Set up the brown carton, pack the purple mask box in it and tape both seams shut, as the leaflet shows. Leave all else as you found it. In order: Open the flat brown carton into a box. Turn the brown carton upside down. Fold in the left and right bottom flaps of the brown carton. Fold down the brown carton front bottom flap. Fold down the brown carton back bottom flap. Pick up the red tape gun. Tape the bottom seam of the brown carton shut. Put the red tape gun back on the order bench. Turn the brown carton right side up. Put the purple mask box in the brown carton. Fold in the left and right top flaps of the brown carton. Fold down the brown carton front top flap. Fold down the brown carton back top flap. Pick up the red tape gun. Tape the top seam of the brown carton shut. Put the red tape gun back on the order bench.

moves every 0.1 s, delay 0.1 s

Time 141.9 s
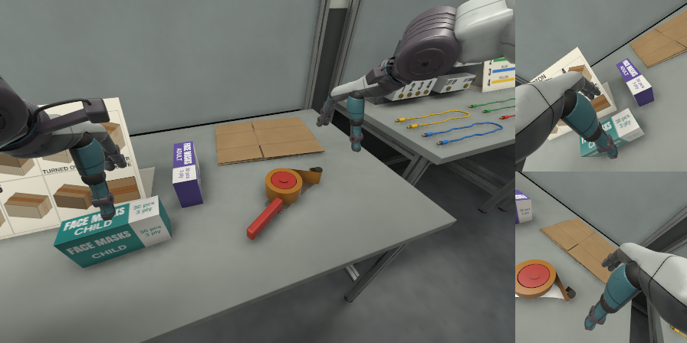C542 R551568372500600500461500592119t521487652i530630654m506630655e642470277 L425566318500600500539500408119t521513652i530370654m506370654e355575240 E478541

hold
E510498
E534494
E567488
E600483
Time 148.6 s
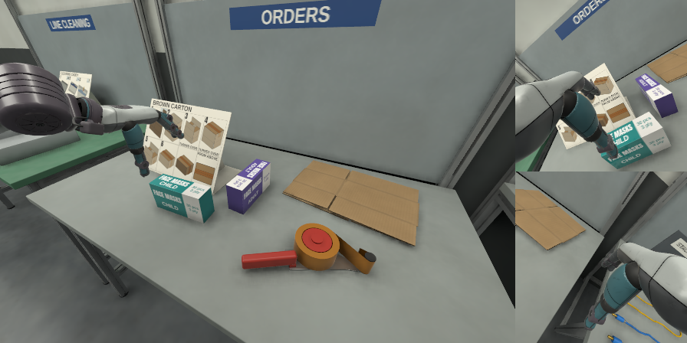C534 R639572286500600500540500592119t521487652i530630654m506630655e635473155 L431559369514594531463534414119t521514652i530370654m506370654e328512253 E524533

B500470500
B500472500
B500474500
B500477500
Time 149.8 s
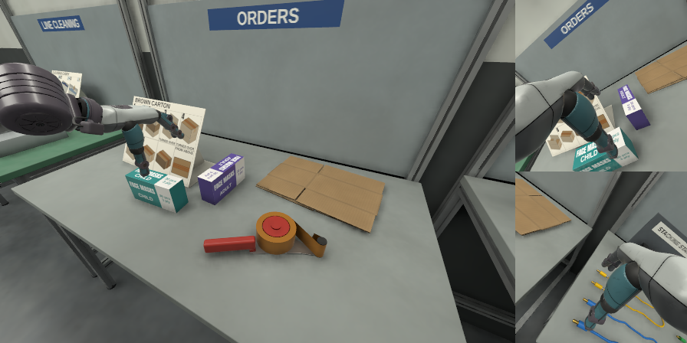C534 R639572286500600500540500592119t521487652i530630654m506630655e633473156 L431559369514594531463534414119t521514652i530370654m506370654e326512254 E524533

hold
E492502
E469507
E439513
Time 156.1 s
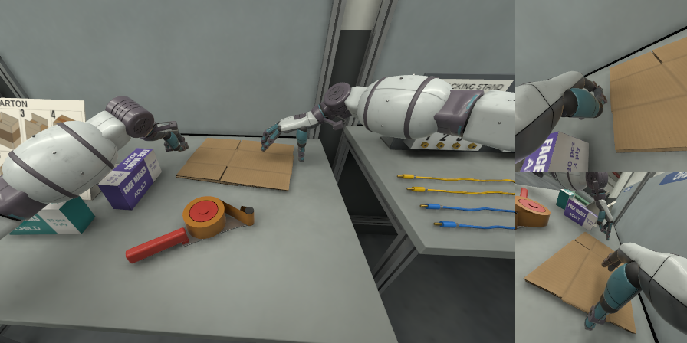C539 R519597406478597504404478519119t521486652i530630654m506630654e614530308 L420602404508599507510506401000t545404618i539369653m508450581e359578279 E500538

hold
R500501501 L500501501
hold
hold
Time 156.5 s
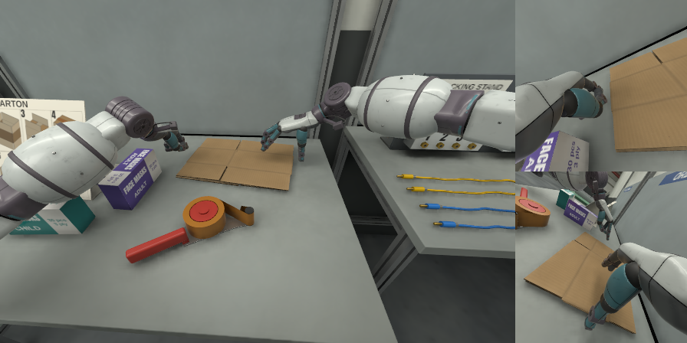C539 R519597406478597504404478519119t521486652i530630654m506630654e614530308 L420602404508599507510506401000t545404618i539369653m508450581e359578279 E500538

hold
L500500501e496491501
Le491480501
Le489474500
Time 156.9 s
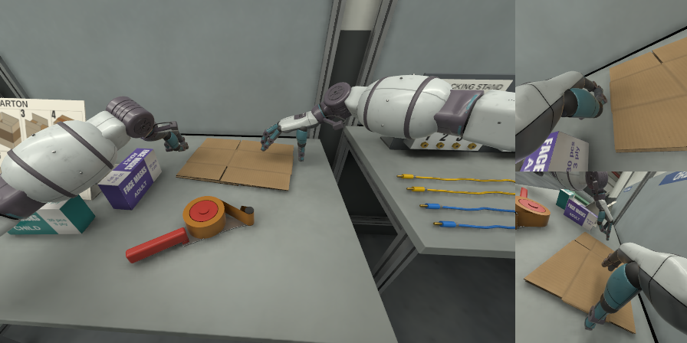C539 R519597406478597504404478519119t521486652i530630654m506630654e614530309 L420602405508599507510506401000t545404618i539369653m508450581e358576280 E500538

Le490474500
Le491474500
Le492474500
Le493474500
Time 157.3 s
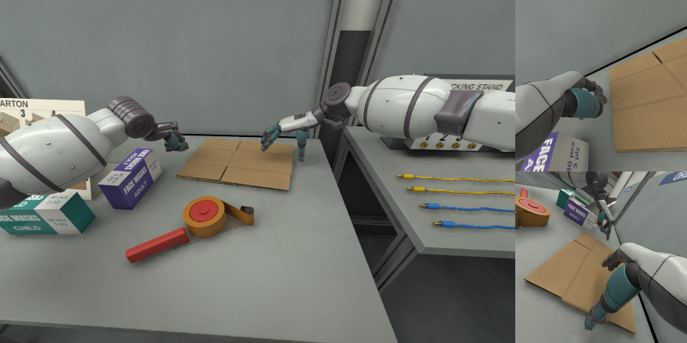C539 R519597406478597504404478519119t521486652i530630654m506630655e614530309 L420603405507599507510506401000t545404618i539369653m508450581e354566280 E500538

Le494475501
Le494475501
Le495476501
Le497476501
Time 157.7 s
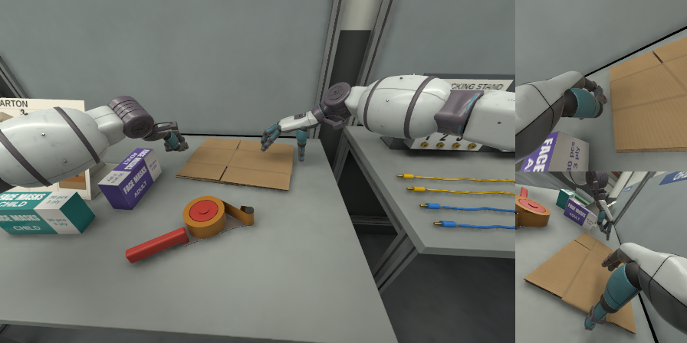C539 R519597406478597504404478519119t521486652i530630654m506630654e614530309 L420602405508599507510506401000t545404618i539369653m508450581e351555280 E500538

Le498476501
Le498475501
Le499476502
Le500476502
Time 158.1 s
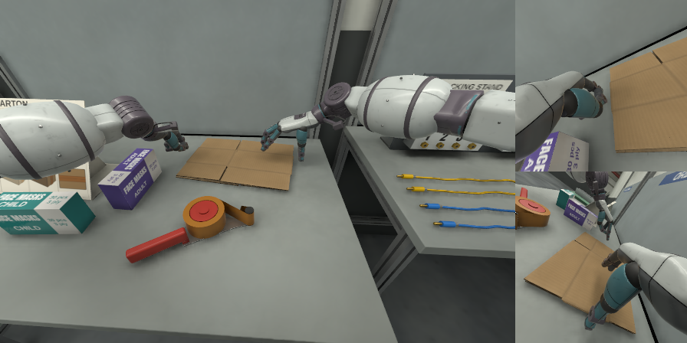C539 R519597406478597504404478519119t521486652i530630654m506630654e614530309 L420602405508599507510506401000t545404618i539369653m508450581e350544281 E500538

Le501476502
Le502476502
Le502476502
R500500501 Le503475502
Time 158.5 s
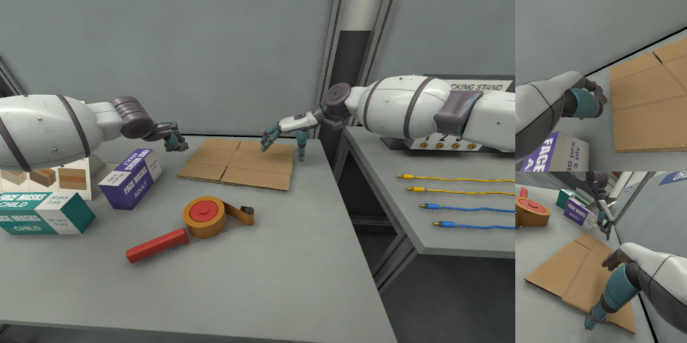C539 R519597406478597504404478519119t521486652i530630654m506630654e614530309 L420603405508599507510506401000t545404618i539369653m508450581e351535282 E500538

Le503481502
R500498501
hold
hold
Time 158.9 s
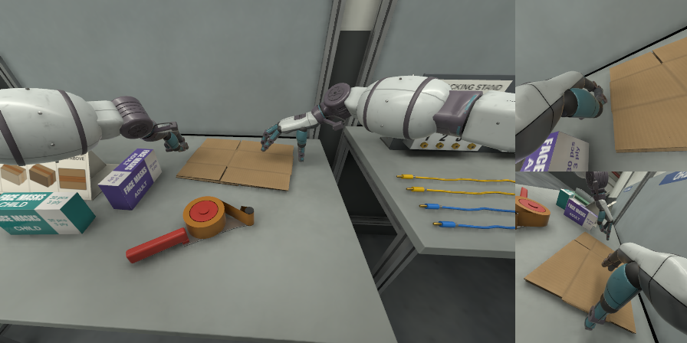C539 R519597406478597504404478519119t521486652i530630654m506630654e614530309 L420603405508599507510506401000t545404618i539369653m508450581e352527283 E500538

hold
hold
R500501500 L500502499
R499504500 L501504499
R498506501 L501506500
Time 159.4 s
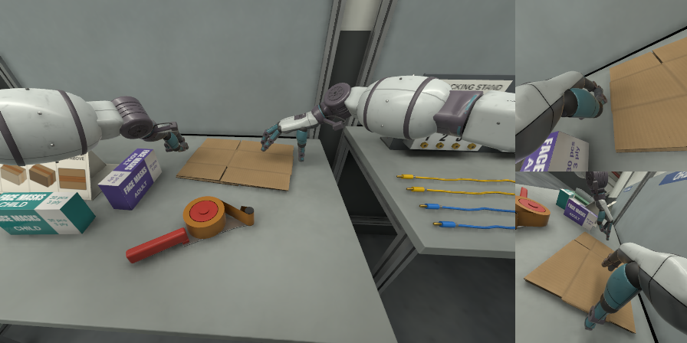C539 R519597406478597504404478519119t521486652i530630654m506630654e614530309 L420603405508599507510506401000t545404618i539369653m508450581e352527283 E500538

R498506501 L501506500
R499505500 L501506500
R500505500 L501506500
R499506500 L501506500
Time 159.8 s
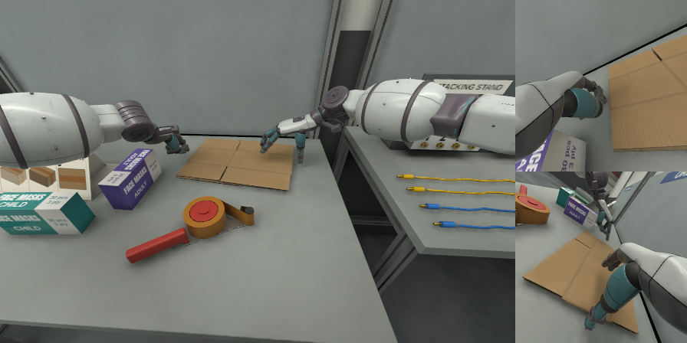C539 R518599406478597504404478519119t521486652i530630654m506630654e613531309 L421605405508599507510506401000t545404618i539369653m508450581e352529283 E500538

R499506500 L501506500
R499506500 L501506500
R499505500 L501506500
R499505500 L501505500e501499501
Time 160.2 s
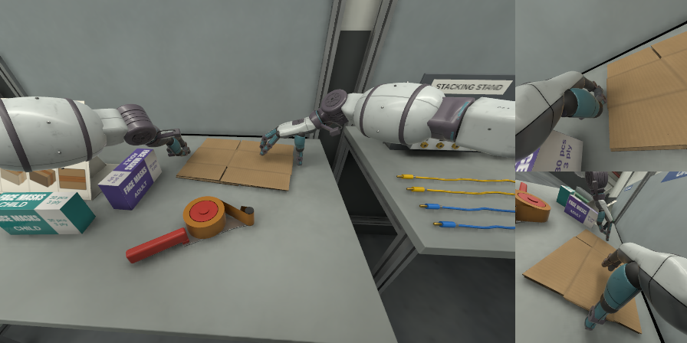C539 R518602406478597504404478519119t521486652i530630654m506630654e613533309 L421608405508599507510506401000t545404618i539369653m508450581e352530283 E500538

L501503500
R500502500 L501502500
R500502500 L500502500
R500503500 L499503500
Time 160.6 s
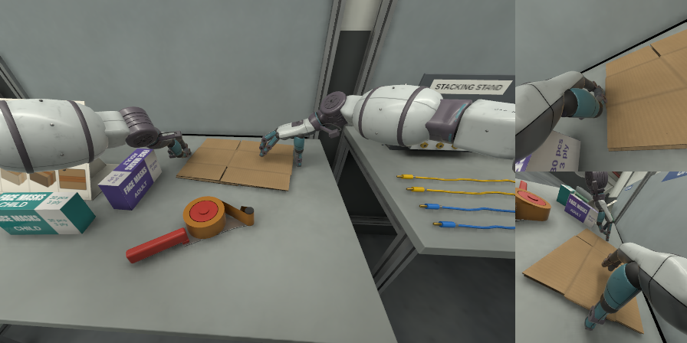C539 R517603406478597504404478519119t521486652i530630654m506630654e613534310 L422610405508599507510506401000t545404618i539369653m508450581e353530284 E500538

hold
R500502500 L500502500
R500502500 L500502500
R500502500 L500503500
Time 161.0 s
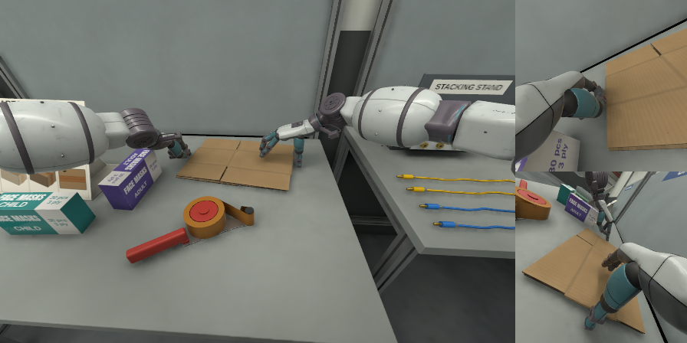C539 R518604406478597504404478519119t521486652i530630654m506630654e613534310 L421610405508599507510506401000t545404618i539369653m508450581e353530284 E500538

R500502501 L500503500i501495497
Li501495497
Li501494496
Li501494495
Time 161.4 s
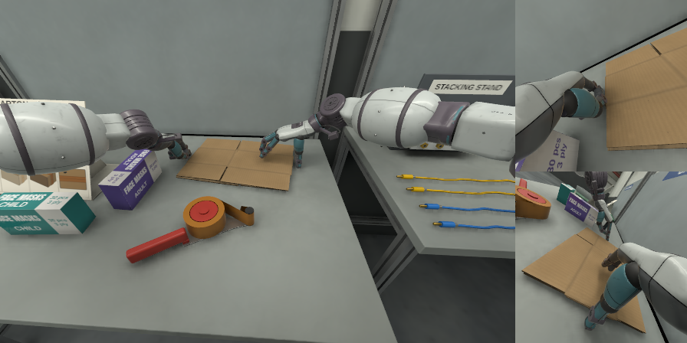C539 R518605407478597504404478519119t521486652i530630654m506630654e612535310 L421611405508599507510507401000t545404618i540369653m508450581e353531284 E500538

Li501493495
Li500495495
R499500500 L501500500i500498497
R498500500 L503499499i500501501
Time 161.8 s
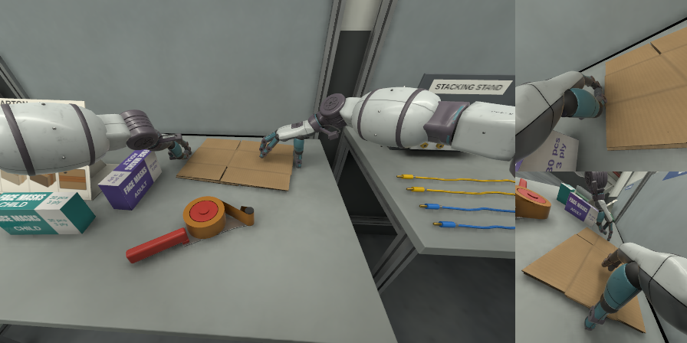C539 R517605407478598504404478519119t522486652i530630654m506630654e612535310 L421611405508599507510506401000t545404618i540362648m508450581e353531284 E500538

R497499500 L505498499i500502502
R497499501 L505498499i500502502
R498499501 L504498499
L503499500
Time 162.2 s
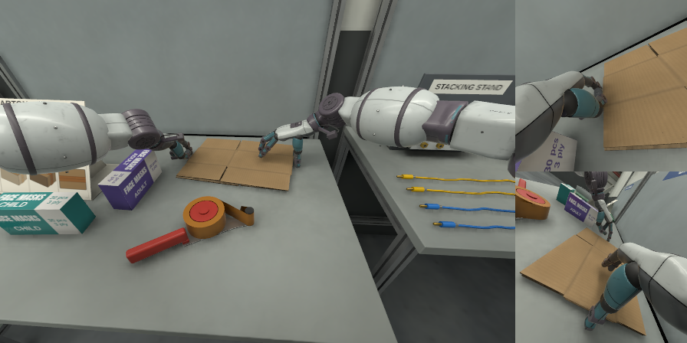C539 R516605407478597504404478519119t521486652i530630654m506630654e612534310 L423611404508599507510506401000t545404618i540363649m508450581e353531284 E500538

L502500500
R499500500
L501500500
L502500500
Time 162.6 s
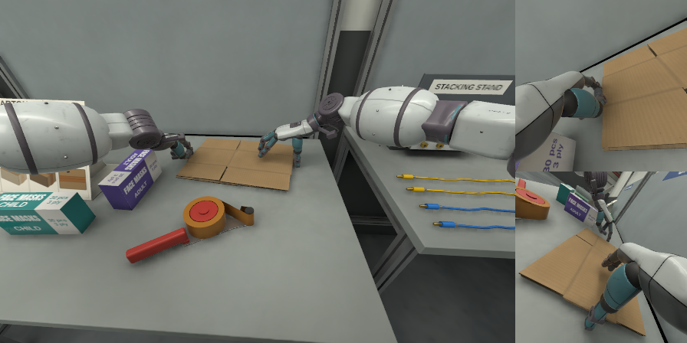C539 R516605407478597504404478519119t521486652i530630654m506630654e611534310 L424611404508599507510506401000t545404618i540364649m508450581e353531285 E500538

L502500499
L502500499
R499500499
L502500500
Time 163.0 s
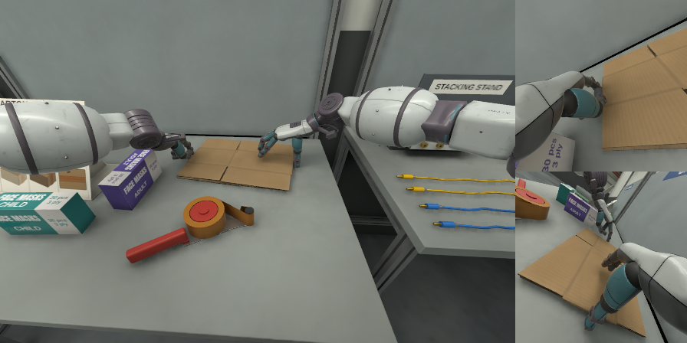C539 R516605407478597504404478519119t521486652i530630654m506630654e611534310 L424611404508599507510506401000t545404618i540364649m508450581e353531285 E500538

R500500500 L502500500
L502500499
L502500499
R499500500
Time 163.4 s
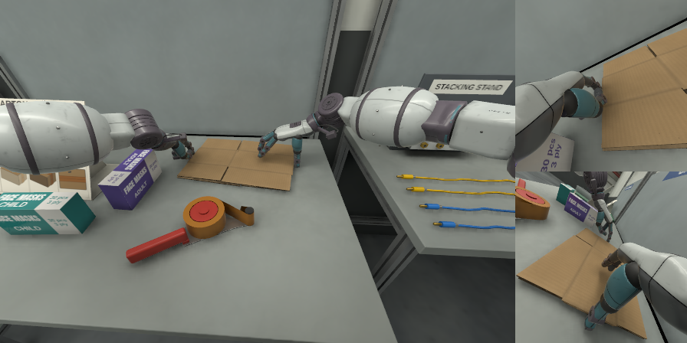C539 R516605407478597504404478519119t521486652i530630654m506630654e611534310 L425611404508599507510506401000t545404618i540364649m508450581e354531285 E500538

L502500500
hold
hold
L501500500
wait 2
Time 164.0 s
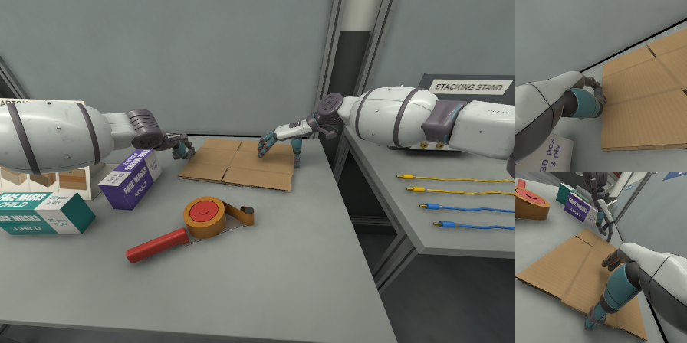C539 R516605407478597504404478519119t521486652i530630654m506630654e611534310 L426610404508599507510506401000t545404618i540364649m508450581e354531285 E500538

hold
Li501500501
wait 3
R499500500 L500502500i500501500
L500503500
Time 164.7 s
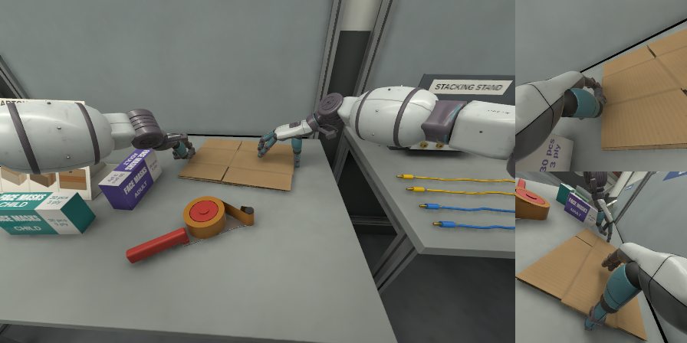C539 R516605407478597504404478519119t521486652i530630654m506630654e611534310 L426610404508599507510506401000t545404618i540363650m508450581e354531285 E500538

R498500500
R498499501 Li501499499
R498497501
R498496500t500502501 L500502500499501499500i501500500
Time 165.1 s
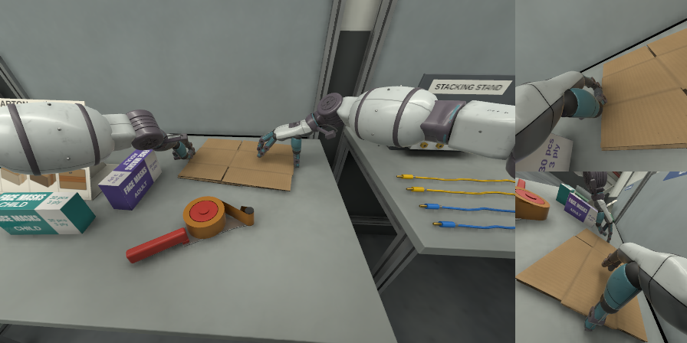C539 R515604407478597504404478519119t521485651i530630654m506630654e611534311 L426611404508599508510507401000t545404618i540363650m508450581e354531285 E500538

R498495500 L500501500i501501500
R499494500t500503501 L500501500499501499500i501502501
R499493501t500504501 L500501500499501499500
R500494500 L500501500500501498500i501503501
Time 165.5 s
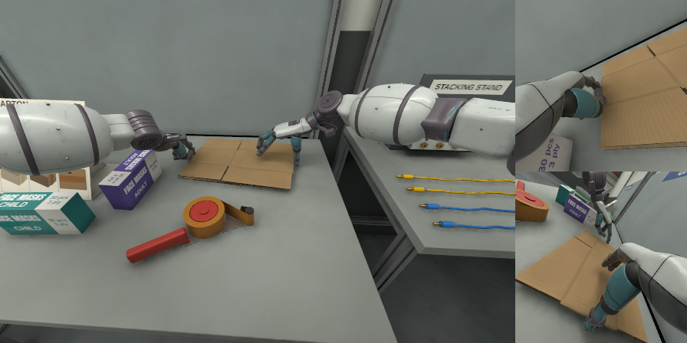C539 R515602407478597504404478519119t521484651i530630654m506630654e611533311 L426611404509599507510506401000t545404618i540362649m508450581e354531285 E500538

R500494500t500505502 Le500497500
R499494500 L501501500499501499500i501503501
R499494500 L501500500499502499500
R500495500t500505502 L501501500499502498500i501504501
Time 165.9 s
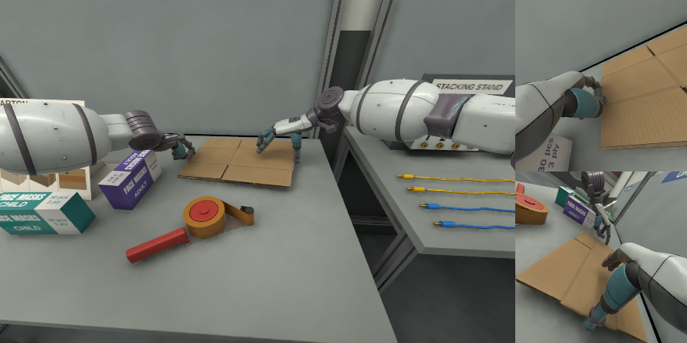C539 R515599407478597504404478519119t521485651i530630654m506630654e611532310 L426611404511599507510506401000t545404618i540363649m508450581e353530284 E500538

R500495500 L501501499
R499494500t500505502 L502501499499502499500
R499494500 L502501499499502499500
R500494501t500506502 L502501500499502498500i503504502
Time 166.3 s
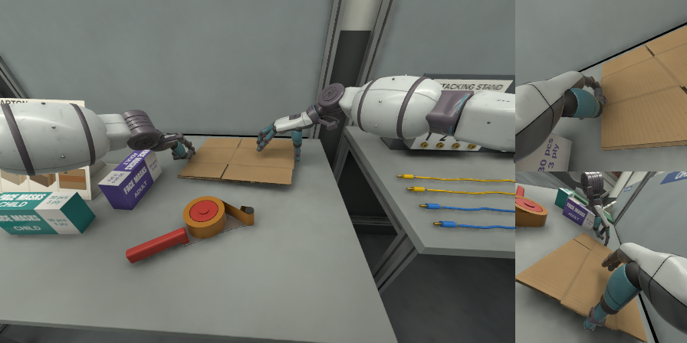C539 R515598407478597504404478519119t521485651i530630654m506630654e611530310 L426611404513599507509506401000t545404618i539363649m508450581e353531284 E500538

R500494501 Li503505502
R499494500 L502501500499502499500
R499494500t500507502 L502501499499503499500
R499494500 L503501499i504504501
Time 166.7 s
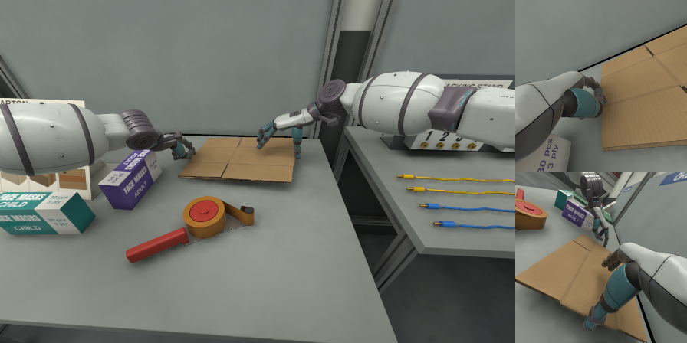C539 R515595407478598504404478519119t521485651i530630654m506630654e612529310 L426611404515599506508505400000t545404618i539364649m508450581e352531284 E500538

R499494500 L503502499499502498500
R498495500 L503502499499503498500i505504501
R498495501 L503502500
R498495501t500508503 L504501500500503499500
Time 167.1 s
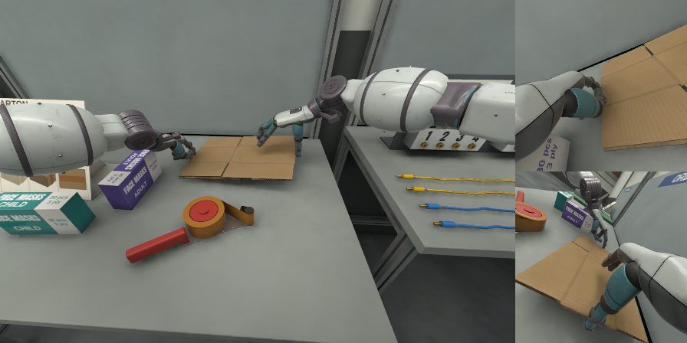C539 R515592407478598504404478519119t521485651i530630654m506630654e612528310 L426611403518598506507505400000t545404618i539364649m508450581e352531283 E500538

R499494500t500509503 L505501499499503498500i505504502
R499494500 L505501499499503498500i506504502
R498494500t500511503
R498497500t500512503
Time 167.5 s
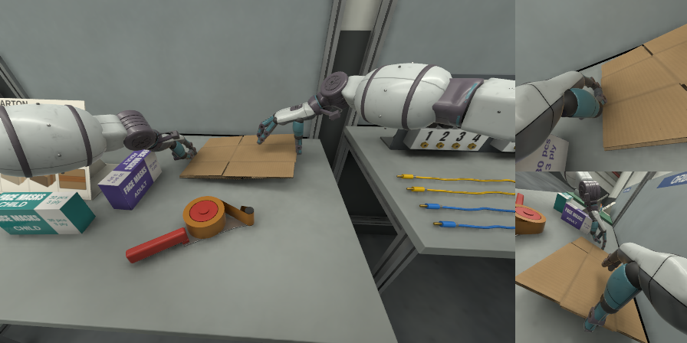C539 R515590407479598504404478519119t521483651i530630654m506630654e612526310 L427611403520598506506504400000t545404618i539364650m508450581e352532283 E500538

Li506504501
Rt500512504
hold
Rt501513504 Li506504501
